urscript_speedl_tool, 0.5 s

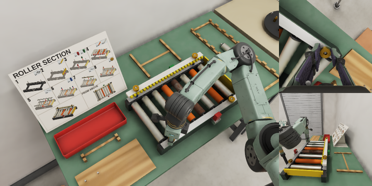R 111 872 357, 0 100 0, -35 0 -94, 26. Base. Camera 1815, -1 84 55, 100 2 0

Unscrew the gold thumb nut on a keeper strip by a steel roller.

speedl(in_tool([-0.001, 0.002, 0.000, -0.01, 0.00, -1.64]), a=5)
rq_move(221)
set_base([0.000, 0.000, 0.000])
